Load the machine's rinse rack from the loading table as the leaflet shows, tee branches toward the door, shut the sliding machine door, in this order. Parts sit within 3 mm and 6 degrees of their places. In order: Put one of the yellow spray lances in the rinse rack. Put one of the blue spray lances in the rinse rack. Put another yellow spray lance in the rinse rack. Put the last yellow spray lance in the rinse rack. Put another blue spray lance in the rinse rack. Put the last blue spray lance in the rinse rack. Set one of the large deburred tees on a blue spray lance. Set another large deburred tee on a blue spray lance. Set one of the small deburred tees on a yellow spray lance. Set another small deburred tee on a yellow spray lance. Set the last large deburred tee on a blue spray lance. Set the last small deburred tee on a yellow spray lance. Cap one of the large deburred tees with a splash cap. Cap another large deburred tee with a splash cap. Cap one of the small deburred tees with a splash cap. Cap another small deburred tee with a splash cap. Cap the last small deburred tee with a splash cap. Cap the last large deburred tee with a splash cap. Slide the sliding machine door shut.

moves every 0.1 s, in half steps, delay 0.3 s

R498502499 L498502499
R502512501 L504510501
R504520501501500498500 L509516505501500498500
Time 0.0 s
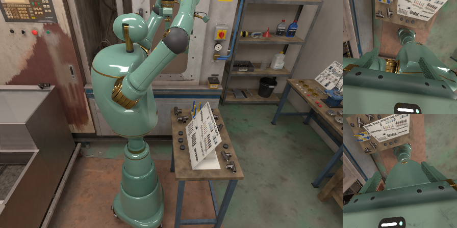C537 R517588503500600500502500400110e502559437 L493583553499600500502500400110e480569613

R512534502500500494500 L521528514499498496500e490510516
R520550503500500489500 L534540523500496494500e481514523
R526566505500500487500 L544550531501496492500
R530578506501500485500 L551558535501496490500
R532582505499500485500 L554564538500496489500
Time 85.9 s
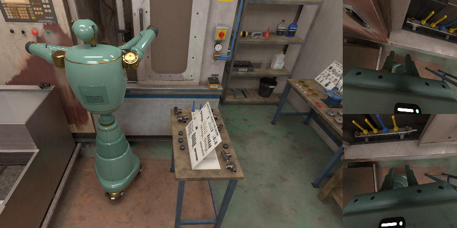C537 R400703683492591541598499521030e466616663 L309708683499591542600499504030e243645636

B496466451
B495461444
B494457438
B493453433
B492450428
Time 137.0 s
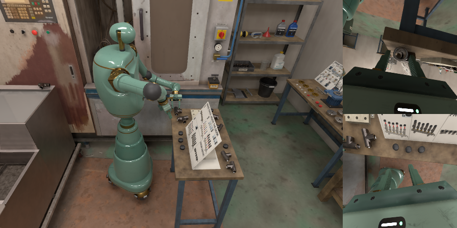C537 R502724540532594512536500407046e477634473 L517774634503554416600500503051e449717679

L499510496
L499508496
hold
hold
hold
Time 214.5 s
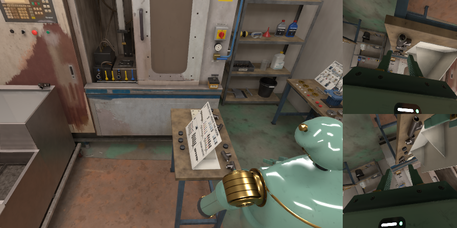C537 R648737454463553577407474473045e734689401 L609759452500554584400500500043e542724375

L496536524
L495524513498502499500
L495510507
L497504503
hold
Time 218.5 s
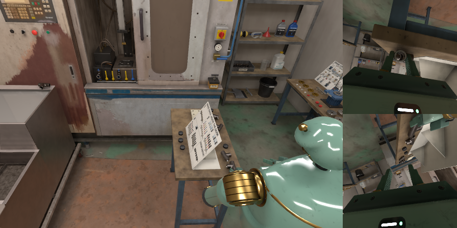C537 R648737454463553577407474473045e734689401 L608774467502554584400500502031e548721385

L495482502502500501500
L497488503
hold
L499498502
hold
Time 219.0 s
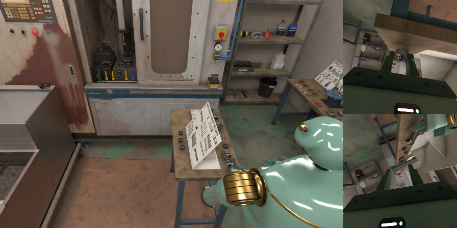C537 R648737454463553577407474473045e734689401 L608769466502554584400500502031e546721385

hold
hold
L496496499499498497500
L496488494496496494500
L494478487491492488500
L494468481486490485500
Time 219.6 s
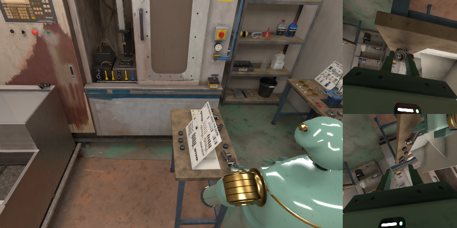C537 R648737454463553577407474473045e734689401 L609768467502554584400500503031e546721385

L494460475483486481500
L493456472480482478500
L489460471479482476500
L484466473481482476500
L479478476480482478500
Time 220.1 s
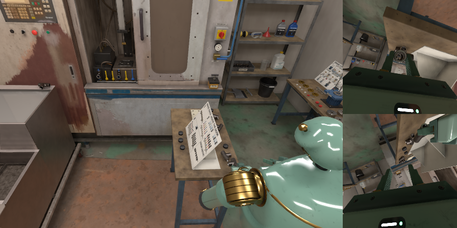C537 R647737454463553577407474473045e734689401 L608761462502562578401512494032e544722381

L479488476478482477500
L479490476479482476500
L477490475479482476500
L477492475478482477500
L479494476478482477500
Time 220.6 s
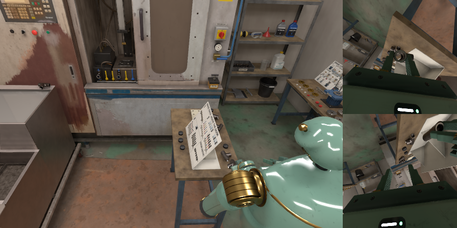C537 R648737454463553577407474473045e734689401 L605753455505574567407528476032e545725374

L479494476479482476500
R495502502500500500494 L479492476477482475500
R490504503 L479492476476482477500
R483508507 L479492476478482477500
R469514515500500500504 L479490476478482477500
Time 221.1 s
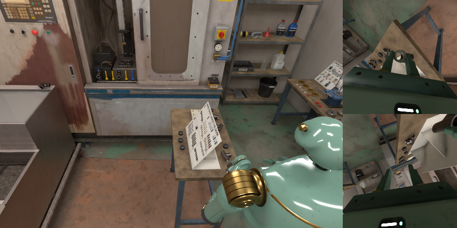C537 R648737454463553577407474473045e734689401 L599750447515585551422542453031e546727367

R458518523501500498500 L480490474476482477500
R445524529 L481488476477482475500
R437530533 L483490477479482476500
R435530532 L480490478478482477500
R437530533499502497500 L481490476476482477500
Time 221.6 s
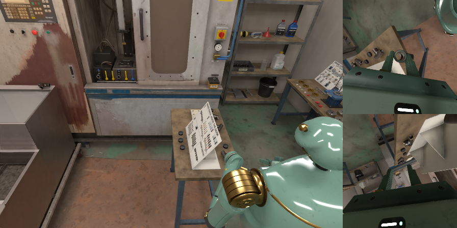C537 R642739457463552577407475473039e729693404 L594747440527589536441545432031e550729361

R437530533 L480488478477482475500e521502488
R437530533 L478488477477482475500
R437530533 L478490477476482477500
R437532533 L478490477476482477500
R444536533501500498500 L480488478477482475500
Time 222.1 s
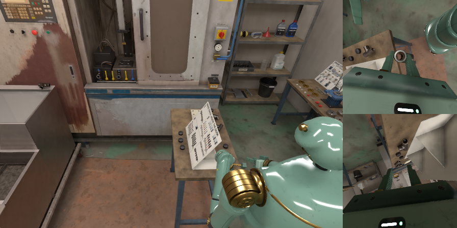C537 R626747465465553577407476474039e712702411 L589744433542588524464540416031e553729358

R453542532 L482486479477482475500e484498486
R464550534 L483486477476482477500
R474556537 L481486476476482477500
R480554538 L481486476477482475500
R484548533 L480486480477484475500
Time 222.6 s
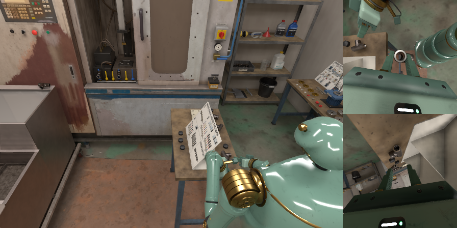C537 R611756474465553577406477474039e695707416 L584740427558580515487527405031e547729355

R490536522 L481488483480486478500e487498478
R493524513 L484490486483486481500
R495514507 L490494488488490487500
L492496493493494491500
hold
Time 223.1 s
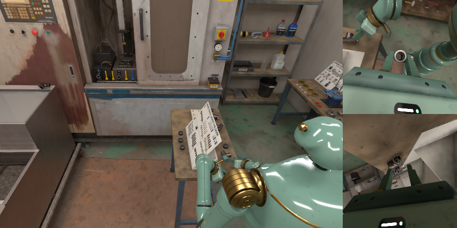C537 R606768482465553577406477474039e684709417 L580736420572569510506508401031e539728350

L496502501
L497502501498500499500
hold
L497502503
hold
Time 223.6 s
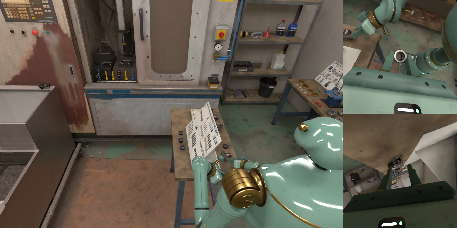C537 R605769482465553577406476474039e683709417 L579735418576564510512502401031e538727347

hold
R497502503
R494502504
R494502504
hold
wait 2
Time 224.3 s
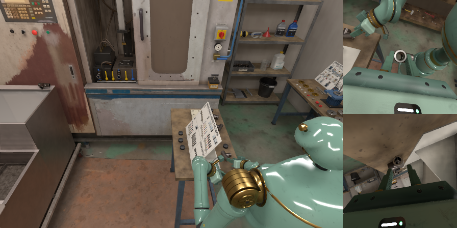C537 R605769483465553577406477474039e682709417 L579735418576564510512501401031e537727347

R497504503
R499508504
R496510505
R495510507
R495510509
R495512509500498500500
R495512509
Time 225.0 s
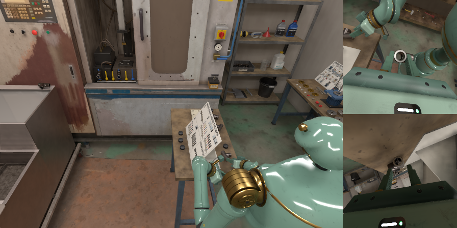C537 R605770483465553577406477474039e682709417 L579735418576564510512501401031e537727347

R497512509
R497512509
R495512509
R495512509
R495510509
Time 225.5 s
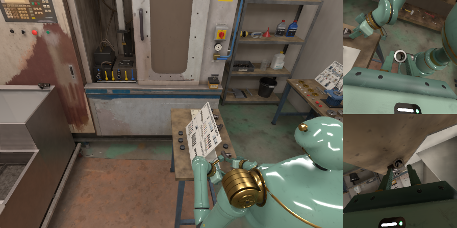C537 R604772485464553577407476473039e679709417 L579735418576564510512501401031e537727347

R495510509
R494510511
R493510513
R492510512
R494512511
